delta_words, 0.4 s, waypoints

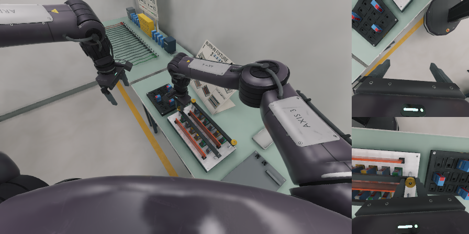R 23 578 435, 0 100 -1, -68 1 73, 27. L -250 416 399, 1 100 0, -23 0 -97, 110. Base. Camera 689, 0 84 54, 100 0 0

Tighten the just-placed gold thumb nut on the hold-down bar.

R right 0 cw 40 close 2 L right 0 tipaway 0 B500500500
